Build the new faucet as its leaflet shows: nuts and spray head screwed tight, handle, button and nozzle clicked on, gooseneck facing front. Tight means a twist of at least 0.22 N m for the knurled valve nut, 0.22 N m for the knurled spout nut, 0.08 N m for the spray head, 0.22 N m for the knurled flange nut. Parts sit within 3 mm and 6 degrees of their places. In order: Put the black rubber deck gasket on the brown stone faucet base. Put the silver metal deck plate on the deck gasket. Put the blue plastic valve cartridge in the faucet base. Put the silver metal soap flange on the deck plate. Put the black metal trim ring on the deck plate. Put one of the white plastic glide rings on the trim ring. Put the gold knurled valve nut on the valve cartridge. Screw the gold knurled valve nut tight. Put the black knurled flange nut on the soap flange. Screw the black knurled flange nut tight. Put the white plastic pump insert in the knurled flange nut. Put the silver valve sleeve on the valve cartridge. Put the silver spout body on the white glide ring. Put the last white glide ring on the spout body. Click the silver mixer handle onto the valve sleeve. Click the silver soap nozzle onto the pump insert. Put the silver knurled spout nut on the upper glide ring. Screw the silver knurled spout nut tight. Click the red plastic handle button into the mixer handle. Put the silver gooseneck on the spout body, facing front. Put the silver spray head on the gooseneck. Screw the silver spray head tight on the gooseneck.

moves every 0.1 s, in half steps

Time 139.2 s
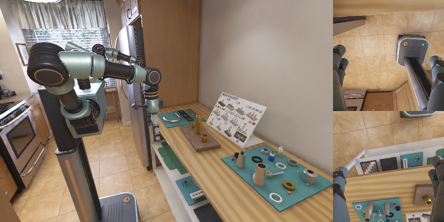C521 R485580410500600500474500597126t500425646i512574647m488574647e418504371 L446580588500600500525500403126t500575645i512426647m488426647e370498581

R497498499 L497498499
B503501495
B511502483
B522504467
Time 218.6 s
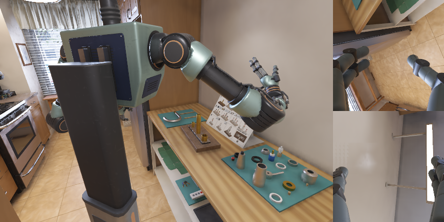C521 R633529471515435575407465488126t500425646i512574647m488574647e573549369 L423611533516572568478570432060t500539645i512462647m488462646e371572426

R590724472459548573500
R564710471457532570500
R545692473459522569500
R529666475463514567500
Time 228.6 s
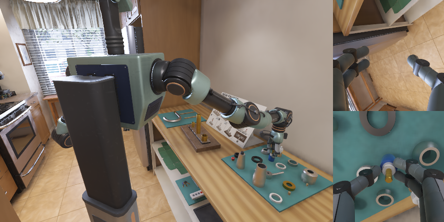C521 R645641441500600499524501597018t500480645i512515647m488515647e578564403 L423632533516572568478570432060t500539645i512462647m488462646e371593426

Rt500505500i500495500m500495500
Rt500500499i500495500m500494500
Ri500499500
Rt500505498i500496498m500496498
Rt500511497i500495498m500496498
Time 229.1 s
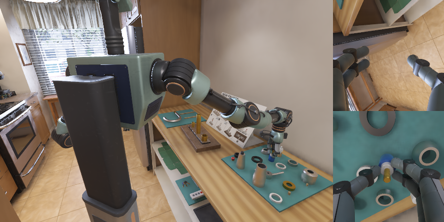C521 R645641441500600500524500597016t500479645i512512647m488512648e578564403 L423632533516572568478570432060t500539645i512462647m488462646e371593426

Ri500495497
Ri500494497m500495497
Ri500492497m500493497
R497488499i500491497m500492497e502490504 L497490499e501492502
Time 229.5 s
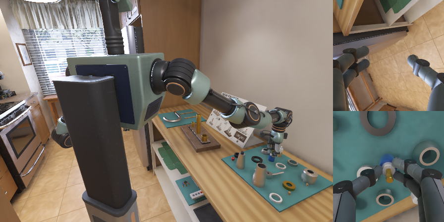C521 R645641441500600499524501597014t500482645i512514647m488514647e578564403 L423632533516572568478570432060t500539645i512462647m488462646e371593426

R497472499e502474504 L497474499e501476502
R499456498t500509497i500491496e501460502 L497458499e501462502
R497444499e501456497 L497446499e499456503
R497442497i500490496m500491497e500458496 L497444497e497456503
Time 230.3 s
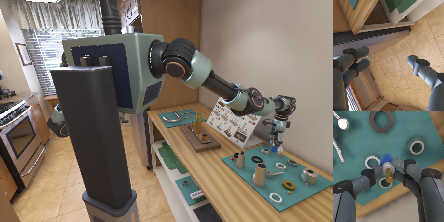C521 R645625441500600499524501597014t500482645i512513647m488514647e578548402 L423616533516572568478570432060t500539645i512462647m488462646e371577426

R497478499e500466511 L497480499e507470497
Ri500489496
Rm500490496
hold
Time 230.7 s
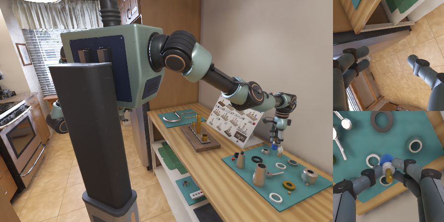C521 R645621441500600499524501597014t500482645i512513647m488514647e578544403 L423612533516572568478570432060t500539645i512462647m488462646e371573426

hold
R480494504
R461492510
R439492514
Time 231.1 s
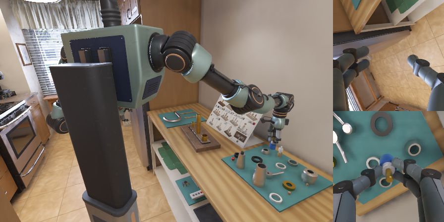C521 R642621443500600499524501597014t500482645i512513647m488514647e576547399 L423612533516572568478570432060t500539645i512462647m488462646e371573426

R428492519
R423494523
R422494526 L497500499
R423494529501498502500
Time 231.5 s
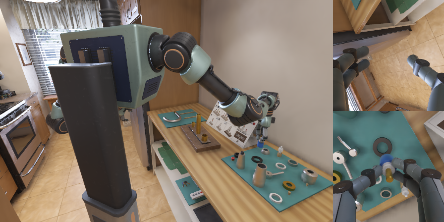C521 R626620448501600499524500597014t500482645i512513647m488514647e571555390 L423612533516572568478570432060t500539645i512462647m488462646e371573426

R427494532503494501500
R428494536503492501500
R429496538503490503500
R430498540503490503500
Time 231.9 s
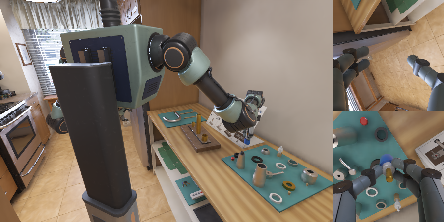C521 R611620455500600501519499598014t500482645i512513647m488513647e565560389 L423612533516572568478570432060t500539645i512462647m488462646e371573426

R431500537503490501500
R430498540503490501500
R428496541503490501500
R427494543504490500500
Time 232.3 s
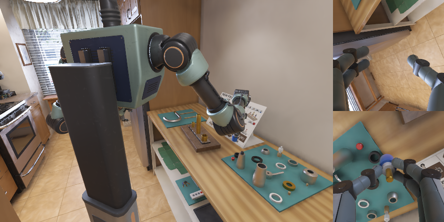C521 R597620464499600503512497599014t500482645i512513647m488513647e558566393 L423612533516572568478570432060t500539645i512462647m488462646e371573426

R430496540504490500500
R429496542503488501500
R430498544503488501500
R432500545503490501500
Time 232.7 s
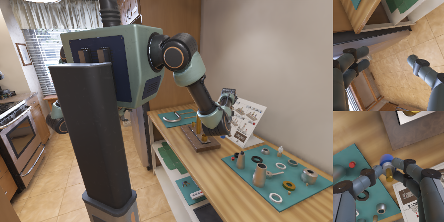C521 R584619472498600505505495600014t500482645i512513647m488513647e548571400 L423612533516572568478570432060t500539645i512462647m488462646e371573426

R434502540503492501500
R432502539
R430504540
R437504535
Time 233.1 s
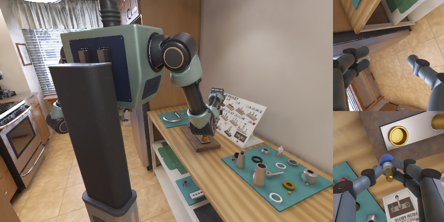C521 R568620482498600506500494600014t500482645i512513647m488513647e536574407 L423612533516572568478570432060t500539645i512462647m488462646e371573426

R442504533
R458502524
R472502516
R487502505
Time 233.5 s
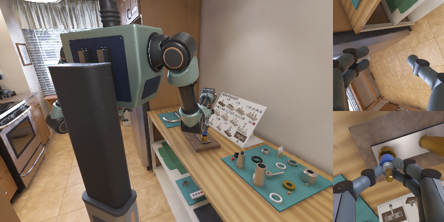C521 R559621488498600506500494600014t500482645i512513647m488513647e528574412 L423612533516572568478570432060t500539645i512462647m488462646e371573426

hold
hold
hold
hold
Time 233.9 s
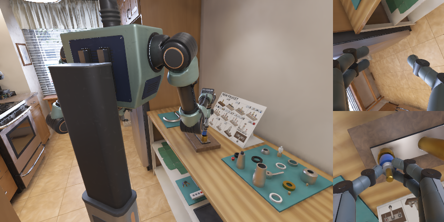C521 R559622488498600506500494600014t500482645i512513647m488513647e528574412 L423612533516572568478570432060t500539645i512462647m488462646e371573426

hold
R501498497
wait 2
R501498497
hold
R501500497
R501502497
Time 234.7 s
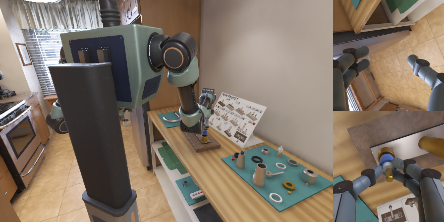C521 R559622488498600506500494600014t500482645i512513647m488513647e528574412 L423612533516572568478570432060t500539645i512462647m488462646e371573426

R501506497
R501508497i500489495
R500510496
R500510496
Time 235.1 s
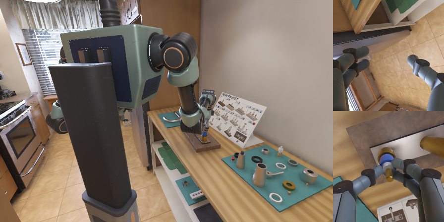C521 R559624488498600506500494600014t500482645i512513647m488513647e528574412 L423612533516572568478570432060t500539645i512462647m488462646e371573426

R499510498
R499508498
R498510496
R500510496
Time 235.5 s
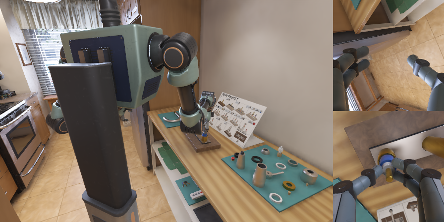C521 R559626488498600506500494600014t500482645i512513647m488513647e528575412 L423612533516572568478570432060t500539645i512462647m488462646e371573426

R501510497
R499508498
R499508498
R499510498
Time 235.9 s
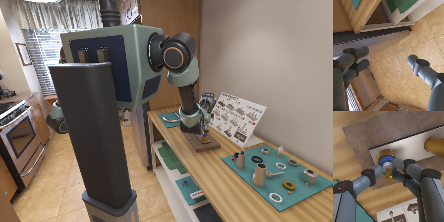C521 R559629488498600506500494600014t500482645i512513647m488513647e528575412 L423612533516572568478570432060t500539645i512462647m488462646e371573426

R499512498
R499510498
R499510498
R499508498
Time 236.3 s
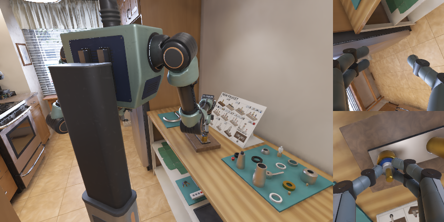C521 R559631488498600506500494600014t500482645i512513647m488513647e528575412 L423612533516572568478570432060t500539645i512462647m488462646e371573426

R499508498
R499498498
hold
hold
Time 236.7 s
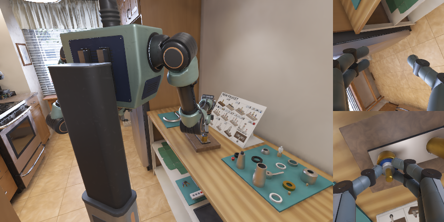C521 R559631488498600506500494600014t500482645i512513647m488513647e527575412 L423612533516572568478570432060t500539645i512462647m488462646e371573426

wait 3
Rt500505499i500494498m500495498
Rt500501500i500499500m500499500
Rt500499500i500501500m500501500
Rt500497500i500503500m500503500
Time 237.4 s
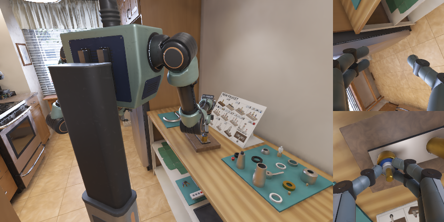C521 R559631488498600506500494600016t500481646i512514647m488514647e527575412 L423612533516572568478570432060t500539645i512462647m488462646e371573426

Rt500496500i500504500m500504500
Rt500492500i500510500m500510500
Rt500488500i500513500m500513500
Rt500492499
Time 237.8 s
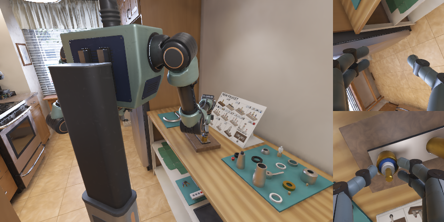C521 R559631488498600506500494600031t500474646i512522647m488522647e527575412 L423612533516572568478570432060t500539645i512462647m488462646e371573426

Rt500497499m500506499
Rt500501500
hold
hold
R499478498497500499500
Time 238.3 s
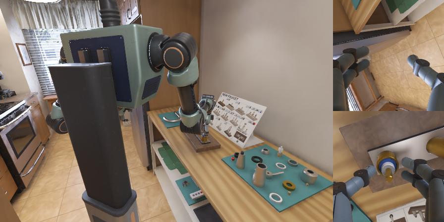C521 R559631488498600506500494600040t500471646i512528647m488528646e527575412 L423612533516572568478570432060t500539645i512462647m488462646e371573426

R501456497495500498500
R510436494492500497500
R522434485490504496500
R542446472492508497500
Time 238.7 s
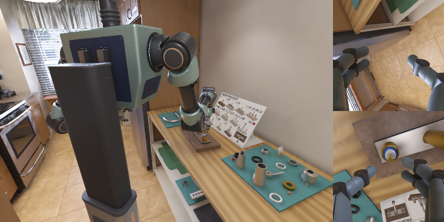C521 R562619486500600501502499600040t500471646i512528647m488528646e529574414 L423612533516572568478570432060t500539645i512462647m488462646e371573426

R562462457497512499500
R573468446500514500500
R572470444501514502500
R574468443500514500500
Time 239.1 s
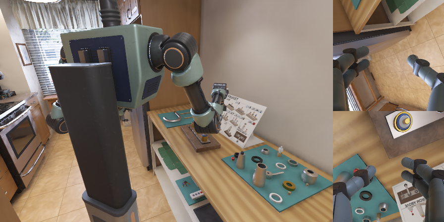C521 R577612476500600500512500599040t500471646i512528647m488528646e542572406 L423612533516572568478570432060t500539645i512462647m488462646e371573426

R573470446500514500500
R572470449500514500500
R570468449500514500500t500499500i500501499m500501500
R570468456500512500500
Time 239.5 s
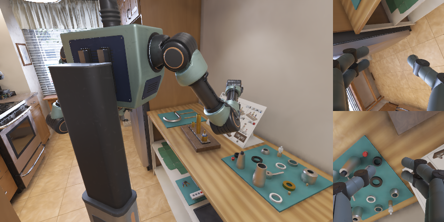C521 R590607466501600500521500598040t500471646i512528647m488528646e557566396 L423612533516572568478570432060t500539645i512462647m488462646e371573426

R577468462500508500500t500497500i500503500m500503500
R579468472500504500500
R583468476t500496500i500504500m500504500
R584468478
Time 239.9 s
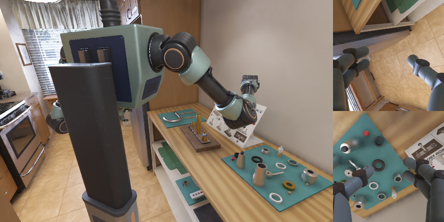C521 R610600459500600500525500597047t500468646i512531647m488532646e568558392 L423612533516572568478570432060t500539645i512462647m488462646e371573426

R587468479t500496500i500504500m500503500
R585468480500500500500m500503500
R585468480t500496500i500504500m500504500
R582470479
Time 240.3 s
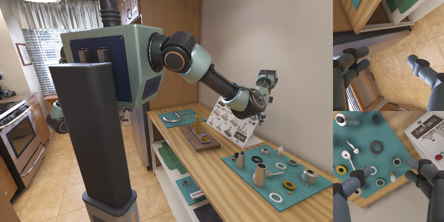C521 R628594455499600500525500597054t500464646i512535647m488535646e576549395 L423612533516572568478570432060t500539645i512462647m488462646e371573426

R580470478t500496500i500504500m500504500
R571472479
R561476481t500497500m500503500
R546482485
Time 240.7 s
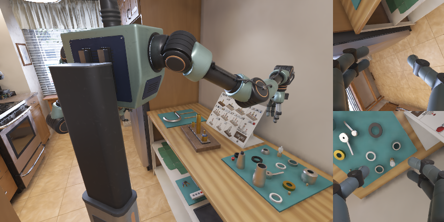C521 R641589452499600500525500597060t500461646i512538647m488538646e580540401 L423612533516572568478570432060t500539645i512462647m488462646e371573426

R532486489i500501500
R515492494
hold
hold
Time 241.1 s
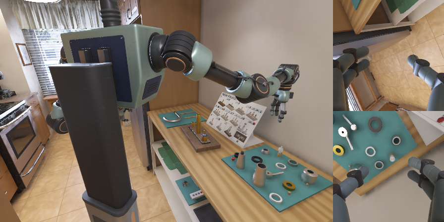C521 R646588450500600500525500597062t500460646i512539647m488539646e582537404 L423612533516572568478570432060t500539645i512462647m488462646e371573426

hold
hold
R496496500
hold
R496496500
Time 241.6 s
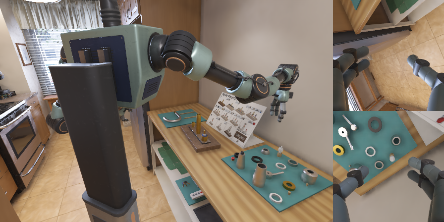C521 R646588451500600500525500597062t500460646i512539647m488539646e582537404 L423612533516572568478570432060t500539645i512462647m488462646e371573426

hold
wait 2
R497500499 L497502499
R497508499e499510503 L497508499e501510502
R497518499e499522503 L497520499e501522502
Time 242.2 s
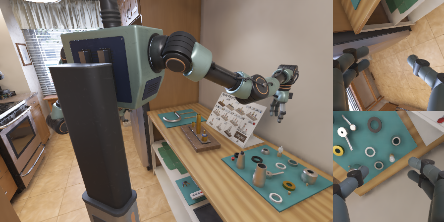C521 R646589451500600500525500597062t500460646i512539647m488539646e582538404 L423614533516572568478570432060t500539645i512462647m488462646e371573426

R497528497e501532502 L497530499e501534502
R497538499e499540503 L497540499e503540501
R497546499e499544503 L497548499e504544498
R497550499e497546503 L499552498e506546498
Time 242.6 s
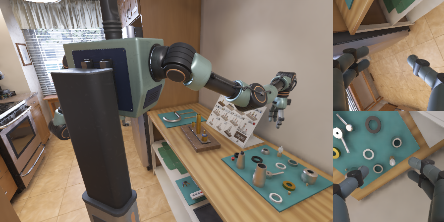C521 R646599451500600500525500597062t500460646i512539647m488539646e581545404 L423623533516572568478570432060t500539645i512462647m488462646e372581425

R497546497e499544503 L499548498e504546498
R497540497e499542503 L497540499e501544502
R497538497e499542503 L497540499e501544502
R497538499e499540503 L497542499e501542502
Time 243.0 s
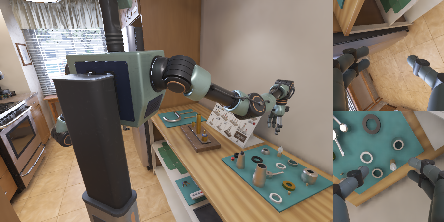C521 R646608451500600500525500597062t500460646i512539647m488539646e581555404 L423632533516572568478570432060t500539645i512462647m488462646e372590425

R497538499e500540504 L497540499e503542501
R497540499e500540504 L497540499e503542501
R497538499e499542503 L499540498e501544502
R497538499e501542502 L499540498e501544502
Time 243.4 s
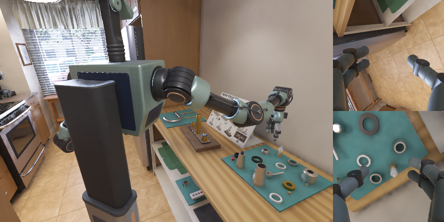C521 R646617451500600500525500597062t500460646i512539647m488539646e581564404 L423641533516572568478570432060t500539645i512462647m488462646e372599425

R497540499e501542502 L497542499e501544502
R497542497e499542503 L497544499e501544502
R497540497e499542503 L497542499e501544502
R497538499e501542502 L497538499e501544502
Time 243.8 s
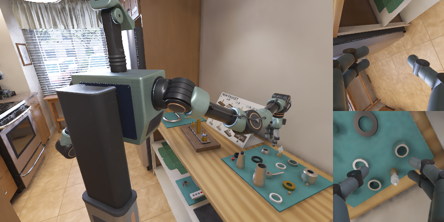C521 R646626451500600500525500597062t500460646i512539647m488539646e581573404 L423650533516572568478570432060t500539645i512462647m488462646e372608425

R499538498e499542503 L497540499e501544502
R497540499e500542504 L499542498e503544501
R497542499e499542503 L499542498e503544501
R497540499e499542503 L497540499e501542502
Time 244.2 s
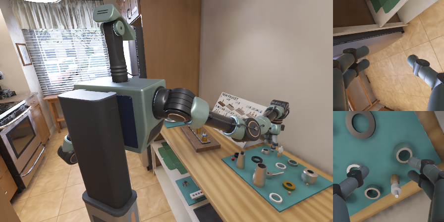C521 R646635451500600500525500597062t500460646i512539647m488539646e581581404 L423659533516572568478570432060t500539645i512462647m488462646e372617425

R497534499e501540502 L497534499e497542503
R497524499e503538501 L497526499e495540504
R497512499 L497516499
hold
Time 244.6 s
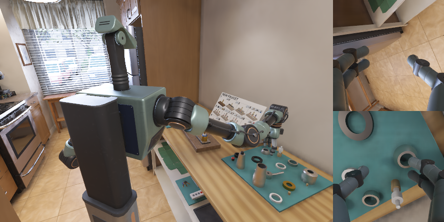C521 R646640451500600500525500597062t500460646i512539647m488539646e582589404 L423664533516572568478570432060t500539645i512462647m488462646e371625426

hold
hold
hold
R498500505
R497502514t500501500i500499500m500499500
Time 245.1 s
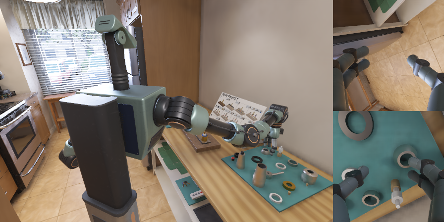C521 R646640451500600500525500597062t500460646i512539647m488539646e581588404 L423664533516572568478570432060t500539645i512462647m488462646e371624425

R499504524
R499506529
R499510529
R499512524
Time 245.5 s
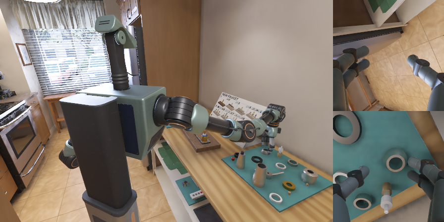C521 R646642457500600500525500597061t500461646i512538647m488538646e581586411 L423664533516572568478570432060t500539645i512462647m488462646e371624426

R500518515
R498520505
R497518499
R497512497
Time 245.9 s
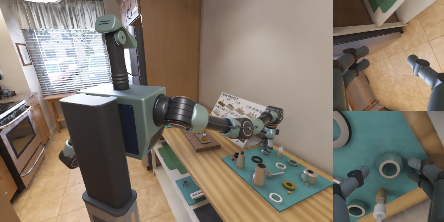C521 R646645459500600500525500597061t500461646i512538647m488538646e580585415 L423664533516572568478570432060t500539645i512462647m488462646e371624425

hold
R497500499
hold
hold
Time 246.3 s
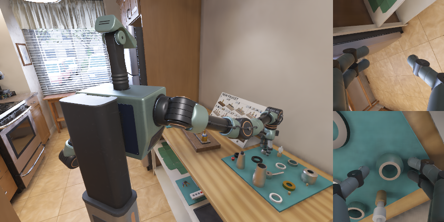C521 R646647459500600500525500597061t500461646i512538647m488538646e580585415 L423664533516572568478570432060t500539645i512462647m488462646e371624425

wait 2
R499500498t500501500i500499500
R499502498
R498504501
R498504501m500499500
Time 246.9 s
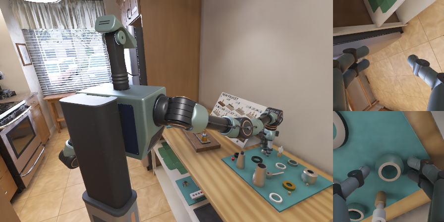C521 R646648459500600500525500597060t500461646i512537647m488538646e580585415 L423664533516572568478570432060t500539645i512462647m488462646e371624425

R500502500
R499502498
hold
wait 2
Rt500504500i500496500m500496500
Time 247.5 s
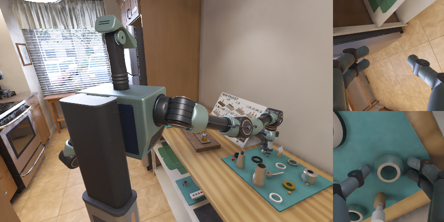C521 R647649459500600500525500597059t500461646i512537647m488538646e580584416 L423664533516572568478570432060t500539645i512462647m488462646e371624425

Rt500505500i500495500m500495500
Rt500505500i500495500
Rt500505500i500495500m500495500
Rt500505500i500495500m500495500
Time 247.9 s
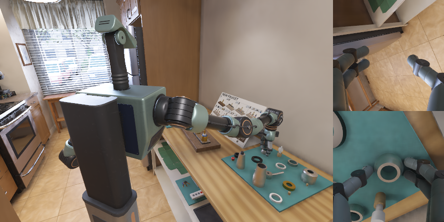C521 R647649459500600500525500597049t500466646i512532647m488533646e580584416 L423664533516572568478570432060t500539645i512462647m488462646e371624425

Rt500505500i500495500m500495500
Rt500505500i500495500m500495500
Rt500501500i500494500m500495500
Ri500499500m500495500
Rt500505499i500497499m500498500
Rt500512497i500493498m500495499
Rt500516495i500489497m500492497
Rt500513497i500492498m500493498
